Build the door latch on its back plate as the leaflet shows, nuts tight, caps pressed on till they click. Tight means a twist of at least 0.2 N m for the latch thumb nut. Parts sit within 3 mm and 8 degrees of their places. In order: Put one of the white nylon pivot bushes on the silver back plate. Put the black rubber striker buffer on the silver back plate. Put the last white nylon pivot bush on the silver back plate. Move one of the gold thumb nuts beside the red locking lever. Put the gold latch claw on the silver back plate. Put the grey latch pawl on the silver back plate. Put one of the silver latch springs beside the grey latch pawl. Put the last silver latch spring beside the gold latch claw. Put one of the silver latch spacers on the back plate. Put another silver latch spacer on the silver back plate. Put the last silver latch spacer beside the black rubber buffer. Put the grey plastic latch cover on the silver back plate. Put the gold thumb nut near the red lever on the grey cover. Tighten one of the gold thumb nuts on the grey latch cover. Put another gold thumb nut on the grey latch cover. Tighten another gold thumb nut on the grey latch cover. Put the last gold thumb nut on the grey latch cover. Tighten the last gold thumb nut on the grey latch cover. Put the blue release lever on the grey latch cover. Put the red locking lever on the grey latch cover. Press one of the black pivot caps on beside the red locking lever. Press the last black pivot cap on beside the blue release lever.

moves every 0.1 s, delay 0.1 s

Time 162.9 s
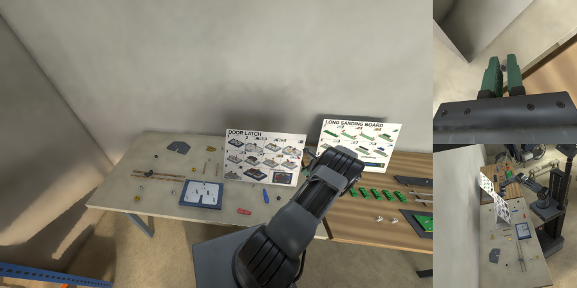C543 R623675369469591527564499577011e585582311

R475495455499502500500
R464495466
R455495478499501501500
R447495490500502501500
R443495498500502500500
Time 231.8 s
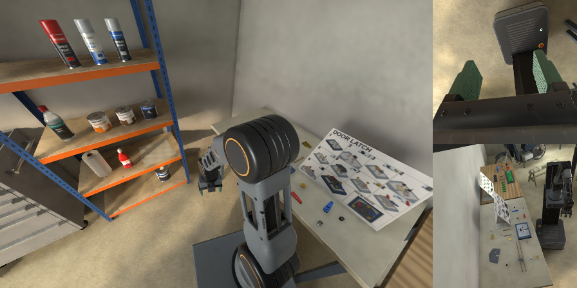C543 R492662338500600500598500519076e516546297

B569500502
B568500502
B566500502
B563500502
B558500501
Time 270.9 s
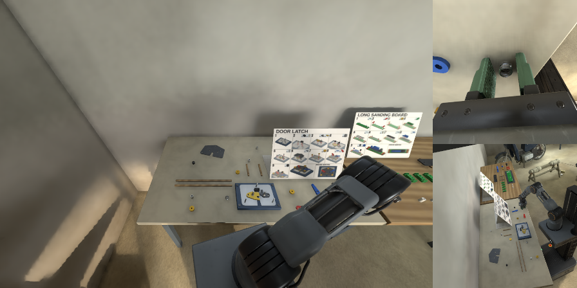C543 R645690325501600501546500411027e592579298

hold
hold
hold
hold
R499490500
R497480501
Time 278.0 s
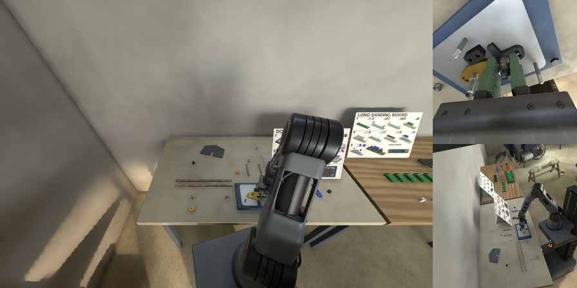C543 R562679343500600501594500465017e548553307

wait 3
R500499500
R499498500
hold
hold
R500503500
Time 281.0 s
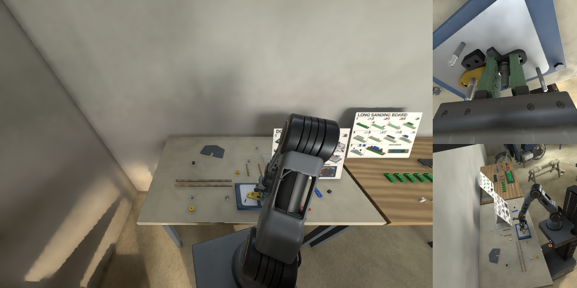C543 R561682343500600501594500465017e548555310

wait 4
R499502500
R500502501
R501503500
hold
R501503499
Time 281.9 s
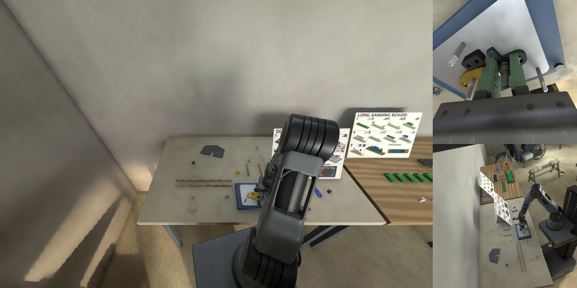C543 R561682343500600501594500465017e549555310

hold
R500502498
hold
R499503498
R498503499
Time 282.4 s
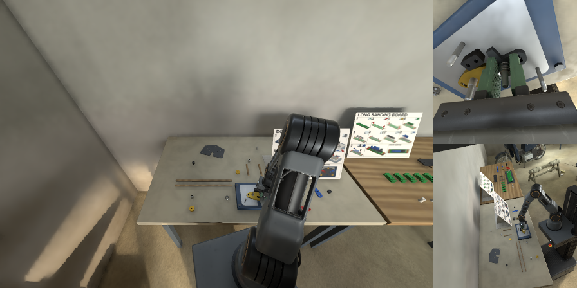C543 R561682343500600502594500465017e548555310

hold
R497503500
hold
R498503501
hold
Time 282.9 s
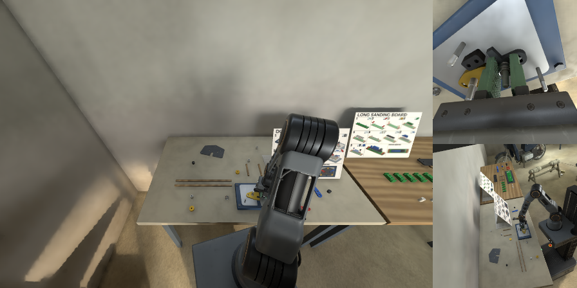C543 R561682343500600501594500465017e548555310

hold
R499503502
R500503502
R501502501
R502503500
hold
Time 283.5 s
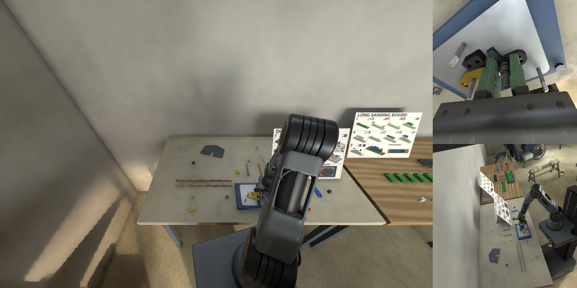C543 R561682343500600501594500465017e549555310

R503502499
R503503498
R501503497
hold
R499503496
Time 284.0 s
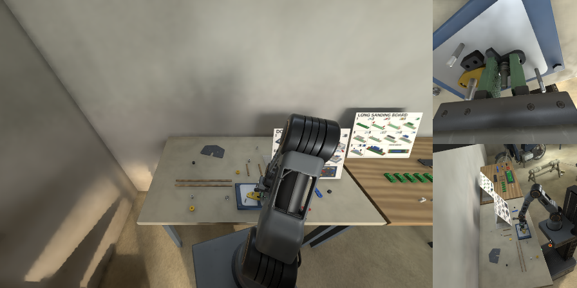C543 R562682343500600502594500465017e549555310

hold
R497503496
hold
R496503496
R495503496
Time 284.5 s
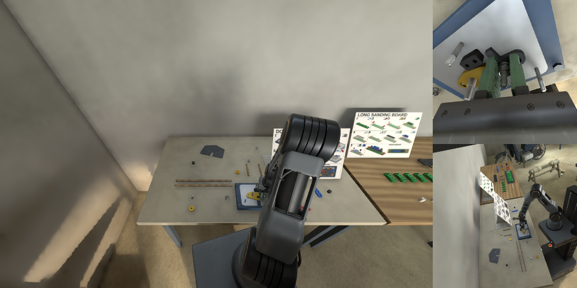C543 R561682343501600502594500465017e548555309

R494503495
R495503496
R496503497
R498503498
R499503499
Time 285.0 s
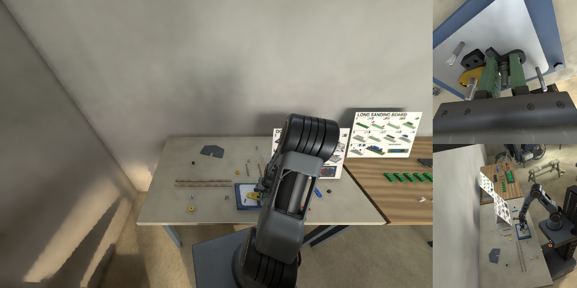C543 R561682343501600502594500465017e548555310

R501503500
R502503500
R502503501
R502503501
hold
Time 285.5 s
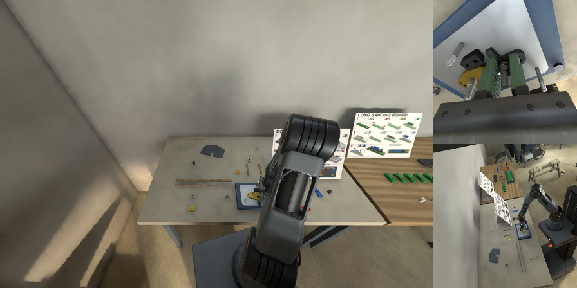C543 R562682343500600501594500465017e549555310

R500503500
hold
R500502502
hold
R500503502
R500503503
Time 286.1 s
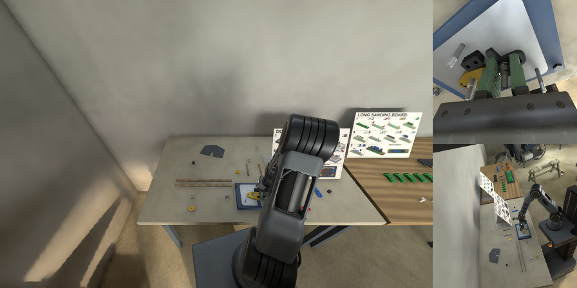C543 R562682343500600501594500465017e549555310

hold
R500503504
R501502504
R502502504
R502502505
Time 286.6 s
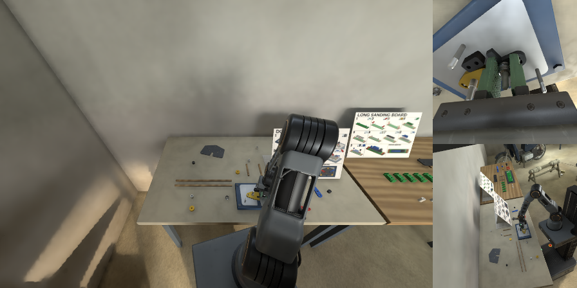C543 R562682344500600500594500465017e549555311

R503502506
R505502506
R505502505
R503502502501500500500
R502502501500500500500
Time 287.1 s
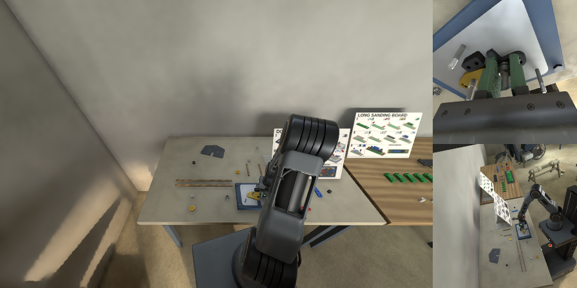C543 R562682344499600500594501465017e549555311

R501503500499500500500
hold
R500502500
R499500499
hold
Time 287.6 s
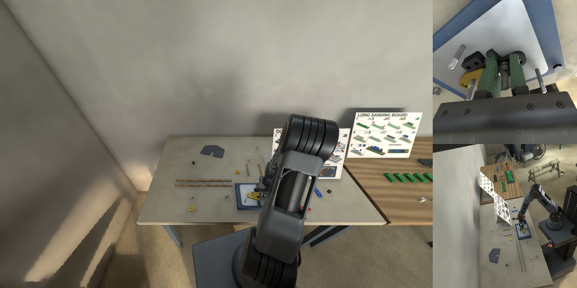C543 R562682343499600499594500465017e549555310

R498501499
R499501500
R499502500
R500503500
R501503500
R501503499
R502503499
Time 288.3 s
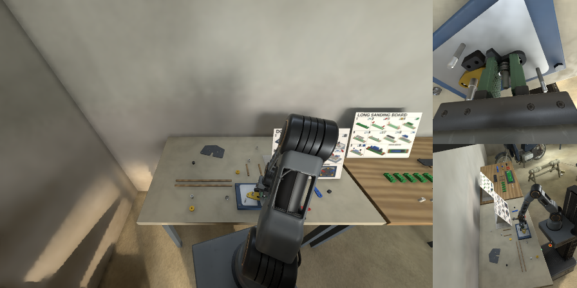C543 R562682343499600499594500465017e549555310

R503502498
hold
R501503497
R501503497
R502503496
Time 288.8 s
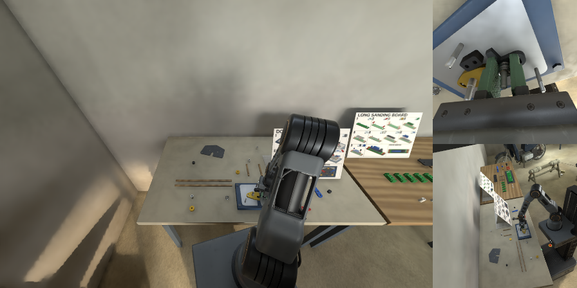C543 R562682343500600500594500465017e549555310

R501502496
R500503495
R500503493
hold
R499503495
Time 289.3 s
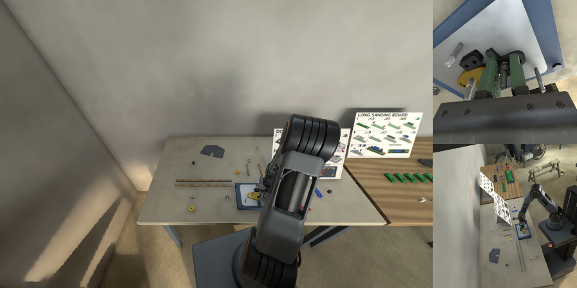C543 R562682342500600500594500465017e549555309

R499503497
R499504498
R499505498
R495504499
R494503500
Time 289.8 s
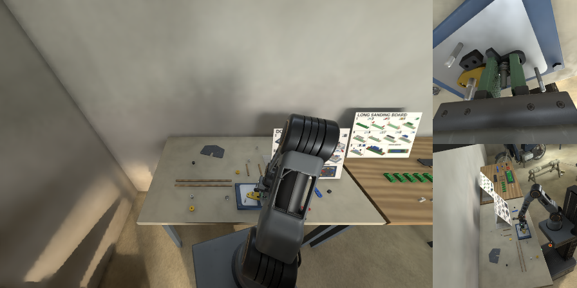C543 R562682343500600500594500465017e548555310

R496502500
R497501501
R495502502
hold
R497503502
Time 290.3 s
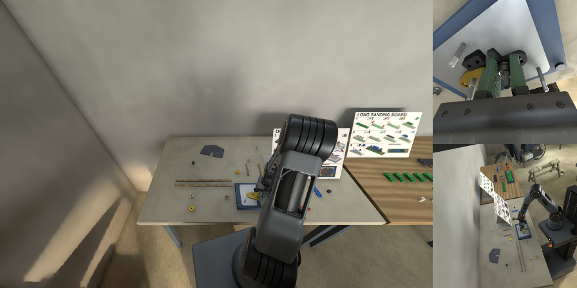C543 R560682343500600499593500464017e547555311

R498503502
R500503501
R502503500
R504502499
R504503499500501500500
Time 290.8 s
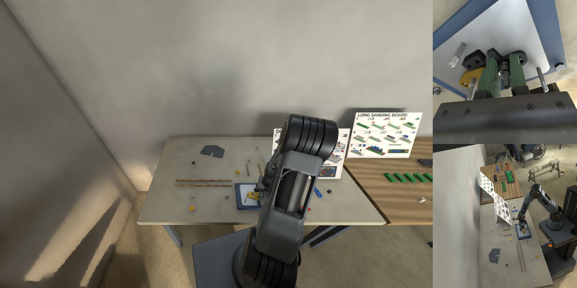C543 R562682343499600500594500465017e549555310

hold
R501502499
hold
R501503499500499500500
R501503500
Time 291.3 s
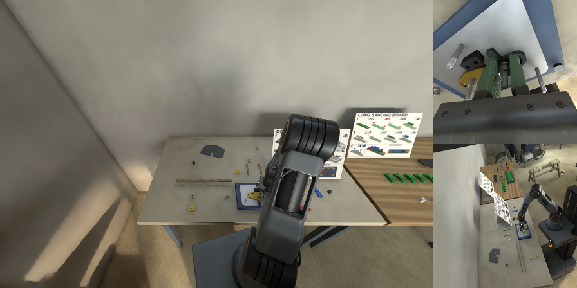C543 R562682343500600500594500465017e549555310

R502502501
hold
R502503502
R503503502
R504503502
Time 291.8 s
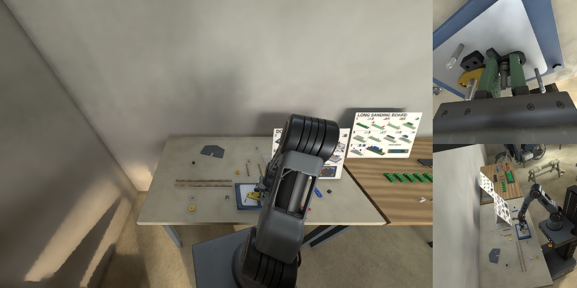C543 R562682343499600500594500465017e549555311

R504502503
R505502503500500500500
R504501502
R503500502
R501499501
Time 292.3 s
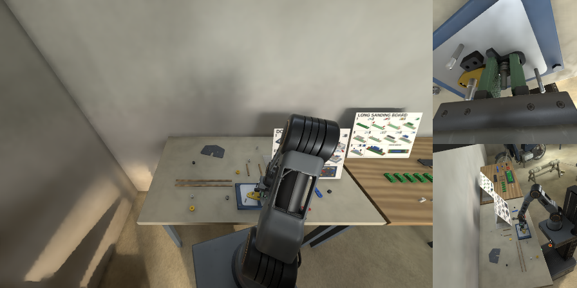C543 R562682343499600499594501465017e549555310

R499499501
R498500500
R498502500
R499503500
R500503500
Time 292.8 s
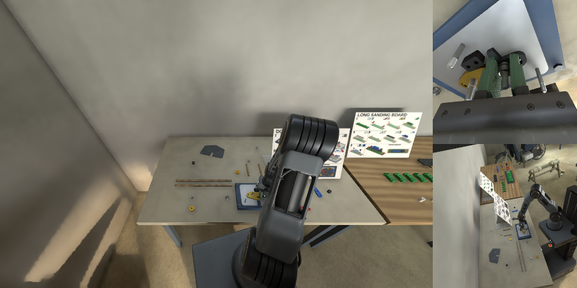C543 R562682343500600500594500465017e549555310

hold
R500503500500501501500
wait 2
R500503499
hold
R501502499
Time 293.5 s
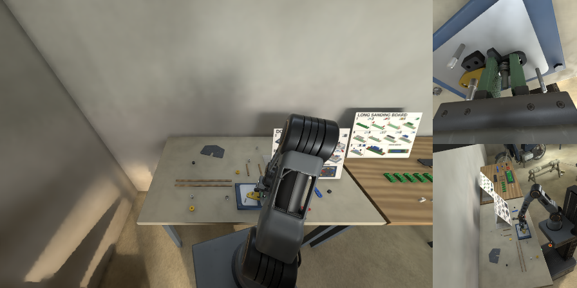C543 R562682343499600500593501464017e549555310

R501503498
R502503497
hold
R501502497
R501503496
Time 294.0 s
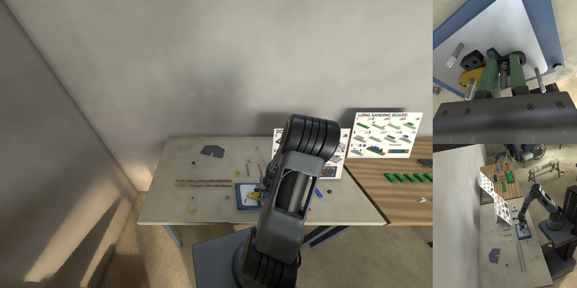C543 R562682343499600500593501464017e549555310

R500503496
R500503495
R499503494
R498503494
R498503495
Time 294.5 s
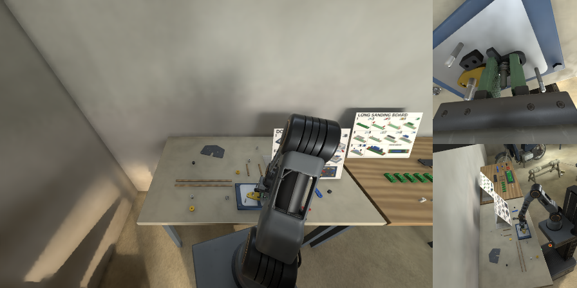C543 R562682342500600501593501464017e549555309

R498503497
R498503498
R498503500
R498503501
R499503501
